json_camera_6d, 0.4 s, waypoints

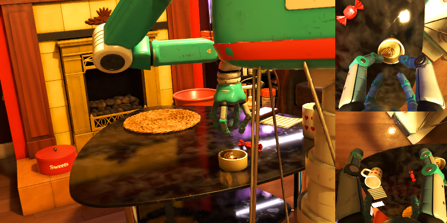R 420 -123 1003, 8 96 26, -92 -3 40, 126, tips 0 -73 123, 72 0 123, 0 72 123, -72 0 123. L 170 45 1010, 8 96 26, 86 7 -51, 43, tips 0 28 124, 28 0 123, 0 -29 123, -27 0 123. Camera 436, -8 -96 -26
{"right": {"position": [0.420, -0.123, 1.003], "rotation": [-0.388, 0.272, -0.880, -0.918, -0.030, 0.395], "gripper": 0.126, "thumb": [0.000, -0.073, 0.123], "index": [0.072, 0.000, 0.123], "middle": [0.000, 0.072, 0.123], "ring": [-0.072, 0.000, 0.123]}, "left": {"position": [0.170, 0.045, 1.010], "rotation": [0.511, -0.269, 0.816, 0.855, 0.067, -0.514], "gripper": 0.043, "thumb": [0.000, 0.028, 0.124], "index": [0.028, 0.000, 0.123], "middle": [0.000, -0.029, 0.123], "ring": [-0.027, 0.000, 0.123]}}

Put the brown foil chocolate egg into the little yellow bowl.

{"right": {"position": [0.421, -0.123, 1.004], "rotation": [-0.388, 0.273, -0.880, -0.918, -0.030, 0.396], "gripper": 0.126, "thumb": [0.000, -0.073, 0.123], "index": [0.072, 0.000, 0.123], "middle": [0.000, 0.072, 0.123], "ring": [-0.072, 0.000, 0.123]}, "left": {"position": [0.165, -0.011, 0.994], "rotation": [0.512, -0.265, 0.817, 0.855, 0.067, -0.514], "gripper": 0.044, "thumb": [0.000, 0.027, 0.123], "index": [0.028, 0.000, 0.123], "middle": [0.000, -0.029, 0.123], "ring": [-0.027, 0.000, 0.123]}}
